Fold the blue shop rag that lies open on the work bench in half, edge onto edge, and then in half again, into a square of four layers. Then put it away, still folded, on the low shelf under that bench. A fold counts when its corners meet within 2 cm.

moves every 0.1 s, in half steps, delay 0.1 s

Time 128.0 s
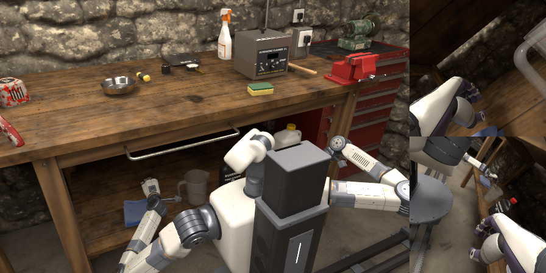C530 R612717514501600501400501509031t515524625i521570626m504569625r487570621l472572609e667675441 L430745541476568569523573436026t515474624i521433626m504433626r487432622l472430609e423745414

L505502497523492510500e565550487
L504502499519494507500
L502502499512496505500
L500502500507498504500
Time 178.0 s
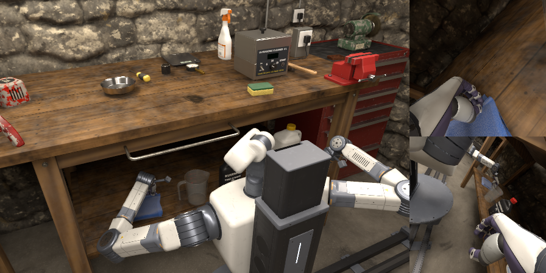C530 R612717514501600501400501509031t515524625i521570626m504569625r487570621l472572609e667675441 L428758545499600508515508401000t516453620i521446624m504443624r487445622l472443609e412727438

Lm500502500
Lt502493498i499508497m500502500r500502500
L498498501i499509497m500503499r500502500l500502500
L496494501t502492497r500502500
L491492505r500502500
L488492507t503491496i500510496l500501500
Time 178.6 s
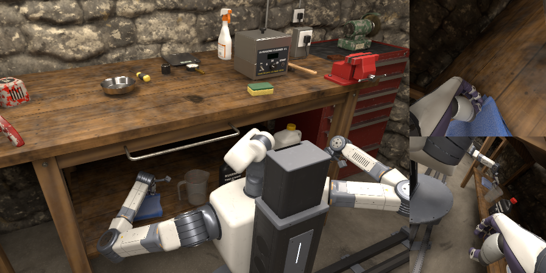C530 R612717514501600501400501508031t515524625i521570626m504569625r487570621l472572609e667675441 L427758545499600508515508401000t514453621i521446625m504446623r487448622l472446609e412727438

L486494510
L485496512
L487498512t500507504i499502501m500500502r500504500l500503500
L491500506t500506504i499503501m500501502l500504500
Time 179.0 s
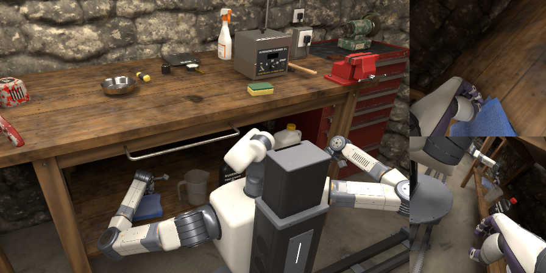C530 R612717514501600501400501509031t515524625i521570626m504569625r487570621l472572609e667675441 L424756547499600508515508401000t515452620i522446625m504446623r487449622l472447609e412726440

Lt500504503i499504500m500503501r500501500l500503500
Lt501500500m500501500r500501500l501500500
L502498499t501496498i499505498m500501499l500501500
L509494495504500501500t501500499i500499500m500496500r500496500l499496500
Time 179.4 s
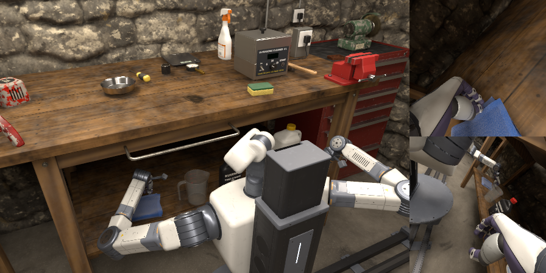C530 R612717514501600501400501508031t515524625i521570626m504569625r487570621l472572609e667675441 L423756548499600508515508401000t514458624i521448626m504448625r487452622l472450609e412726440

L516490491509500502500t501508501i500491501m500491501r500486501l500491500
L520490489511500501500t501513501i500492499m500488501r500484500l501484500
L518494489511500501500t501512500i500489499m500491500l500486500
L511500493t500507500r500493499l500491500
